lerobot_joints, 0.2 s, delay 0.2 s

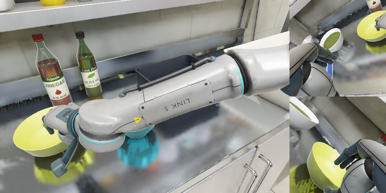R joints 108 -9 62 62 39 48 -111, 681 209 114, 44 9 -89, 82 35 44, 49, tips 15 15 122, 21 78 123, 4 80 123, -12 81 120, -28 82 106. L joints 155 79 58 114 49 111 -168, 480 347 279, 0 0 -100, -95 -31 0, 93, tips 15 10 122, 21 -103 119, 4 -105 123, -13 -106 119, -28 -102 98. Torso joints 780. Camera 285 201 442, 70 -45 -56, -57 -82 -5
{"right_j1.pos": 107.9, "right_j2.pos": -9.2, "right_j3.pos": 61.6, "right_j4.pos": 62.5, "right_j5.pos": 39.5, "right_j6.pos": 48.0, "right_j7.pos": -111.3, "right_grip.pos": 53, "right_thumb_x.pos": 15.2, "right_thumb_y.pos": 15.1, "right_thumb_z.pos": 121.9, "right_index_x.pos": 21.0, "right_index_y.pos": 78.4, "right_index_z.pos": 123.0, "right_middle_x.pos": 4.2, "right_middle_y.pos": 79.8, "right_middle_z.pos": 123.0, "right_ring_x.pos": -12.2, "right_ring_y.pos": 80.9, "right_ring_z.pos": 119.6, "right_little_x.pos": -27.6, "right_little_y.pos": 82.2, "right_little_z.pos": 106.0, "left_j1.pos": 155.4, "left_j2.pos": 78.9, "left_j3.pos": 57.6, "left_j4.pos": 113.8, "left_j5.pos": 48.7, "left_j6.pos": 110.9, "left_j7.pos": -167.9, "left_grip.pos": 100, "left_thumb_x.pos": 15.0, "left_thumb_y.pos": 9.7, "left_thumb_z.pos": 122.0, "left_index_x.pos": 21.3, "left_index_y.pos": -103.4, "left_index_z.pos": 119.1, "left_middle_x.pos": 4.0, "left_middle_y.pos": -104.9, "left_middle_z.pos": 122.9, "left_ring_x.pos": -12.5, "left_ring_y.pos": -105.6, "left_ring_z.pos": 119.4, "left_little_x.pos": -28.3, "left_little_y.pos": -101.5, "left_little_z.pos": 98.4, "t1.pos": 780.4}

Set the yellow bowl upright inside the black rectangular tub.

{"right_j1.pos": 106.2, "right_j2.pos": -9.7, "right_j3.pos": 60.8, "right_j4.pos": 61.5, "right_j5.pos": 37.9, "right_j6.pos": 47.1, "right_j7.pos": -109.8, "right_grip.pos": 45, "right_thumb_x.pos": 15.4, "right_thumb_y.pos": 21.6, "right_thumb_z.pos": 121.7, "right_index_x.pos": 21.0, "right_index_y.pos": 72.9, "right_index_z.pos": 123.0, "right_middle_x.pos": 4.2, "right_middle_y.pos": 75.8, "right_middle_z.pos": 122.9, "right_ring_x.pos": -12.2, "right_ring_y.pos": 74.7, "right_ring_z.pos": 119.6, "right_little_x.pos": -27.7, "right_little_y.pos": 75.8, "right_little_z.pos": 107.0, "left_j1.pos": 155.4, "left_j2.pos": 78.8, "left_j3.pos": 57.6, "left_j4.pos": 113.7, "left_j5.pos": 48.8, "left_j6.pos": 110.8, "left_j7.pos": -167.9, "left_grip.pos": 100, "left_thumb_x.pos": 15.0, "left_thumb_y.pos": 9.7, "left_thumb_z.pos": 122.0, "left_index_x.pos": 21.3, "left_index_y.pos": -103.4, "left_index_z.pos": 119.1, "left_middle_x.pos": 4.0, "left_middle_y.pos": -104.9, "left_middle_z.pos": 122.9, "left_ring_x.pos": -12.6, "left_ring_y.pos": -105.6, "left_ring_z.pos": 119.4, "left_little_x.pos": -28.3, "left_little_y.pos": -101.5, "left_little_z.pos": 98.4, "t1.pos": 780.4}
